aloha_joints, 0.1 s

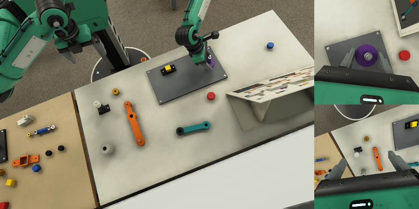R joints 95 4 -63 102 102 -115 103, 418 73 319, 0 0 -100, 0 100 0, 110. L joints 80 89 -91 124 55 -90 -71, 445 548 79, 17 47 -87, 94 -34 1, 57. Torso joints 563. Camera 899 310 891, -36 -5 -93, 23 96 -14
[1.402, 1.547, -1.582, 2.170, 0.964, -1.576, -1.247, 0.51, 1.661, 0.065, -1.104, 1.788, 1.776, -2.009, 1.790, 1.00, 0.563]

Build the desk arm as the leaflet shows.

[1.391, 1.544, -1.590, 2.164, 0.950, -1.564, -1.240, 0.43, 1.661, 0.064, -1.104, 1.787, 1.776, -2.009, 1.790, 1.00, 0.563]
